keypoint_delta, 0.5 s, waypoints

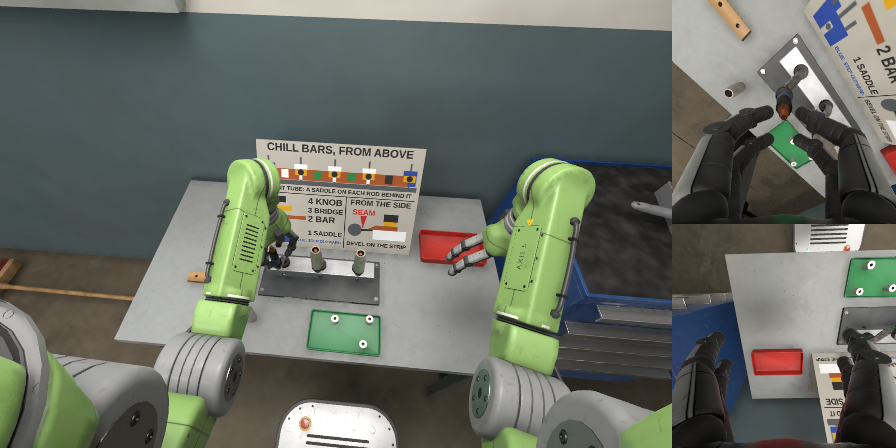R 325 600 307, 0 100 0, -100 0 9, 126, tips 18 -74 147, 18 74 147, -18 74 147, -18 -74 147. L -146 658 374, 0 100 -1, 72 0 69, 23, tips 18 20 147, 18 -20 147, -18 -20 147, -18 20 147. Base. Head 5 55. Camera 1642, 0 82 57, 100 0 0

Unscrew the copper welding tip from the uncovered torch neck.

R500500500 L492501495506499477491499525t500500500i500500500m500501499r500499499 B500500500 E501500
